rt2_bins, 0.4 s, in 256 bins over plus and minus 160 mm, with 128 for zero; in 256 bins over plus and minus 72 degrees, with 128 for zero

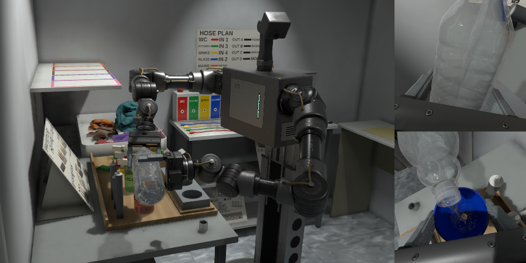R 601 31 197, 33 55 -77, 86 -51 0, 83. L 674 188 240, 94 -35 0, -3 -8 -100, 79. Base. Camera 1110 1188 695, -51 -81 -29, -85 53 2

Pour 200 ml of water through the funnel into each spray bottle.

0 128 128 128 128 128 128 68 128 128 128 128 128 128 90 128 128 128
